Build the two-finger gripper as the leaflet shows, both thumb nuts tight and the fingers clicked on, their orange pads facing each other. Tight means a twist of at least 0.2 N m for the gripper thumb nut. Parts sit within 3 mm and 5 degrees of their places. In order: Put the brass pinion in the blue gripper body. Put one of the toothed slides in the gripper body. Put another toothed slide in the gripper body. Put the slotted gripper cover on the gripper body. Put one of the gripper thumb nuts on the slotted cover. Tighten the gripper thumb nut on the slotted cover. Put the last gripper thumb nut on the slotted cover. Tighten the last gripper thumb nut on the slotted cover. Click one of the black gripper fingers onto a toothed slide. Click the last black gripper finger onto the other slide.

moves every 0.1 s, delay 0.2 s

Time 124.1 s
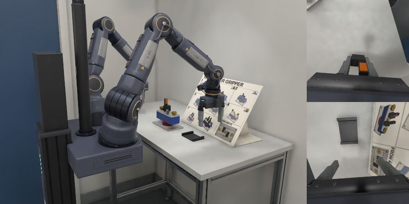C514 R564598535500600499584500555110e504492521 L478601646499600499400499505037e432489614

L519473472501540500500
L527470460500550500500
L533468452499553500500
L537467446500555500500
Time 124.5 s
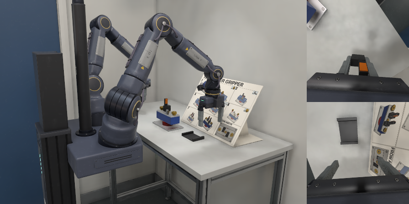C514 R564598535500600499584500555110e504492521 L483593639500600501411499546037e428486610

L537468444500554500500
L537471444500554500500
L537475446499554500500
L538480445499555500500e528506503
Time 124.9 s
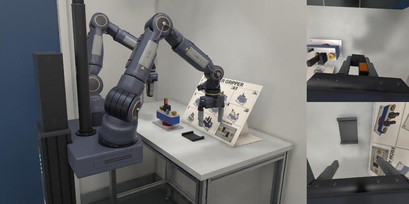C514 R564598535500600499584500555110e504492521 L497580617500600501470499595037e430485607

L537488447500554500500
L533501452500553500500
L526516460500551500500
L518528471499543499500
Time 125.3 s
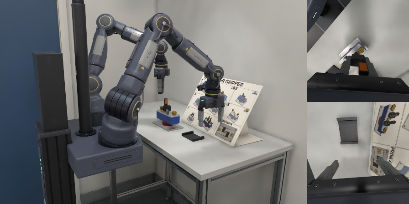C514 R564598535500600499584500555110e504492521 L511573598500600501538499592037e439487607

L510535484499528499500
L503532494500513499500
L499523498
L498512499
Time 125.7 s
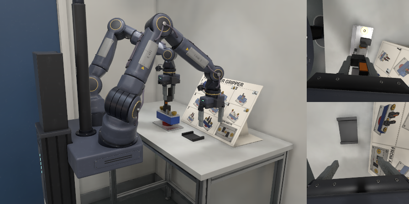C514 R564598535500600499584500555110e504492521 L520585585500600500585500553037e455493609

L498504499500500500500
L499500500
hold
hold
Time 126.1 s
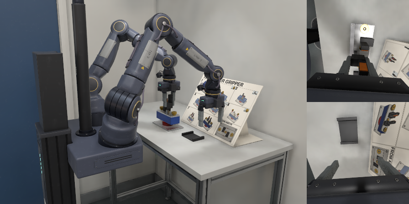C514 R564598535500600499584500555110e504492521 L520590585500600500586499551037e456494609

hold
hold
L500499500
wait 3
L499502500
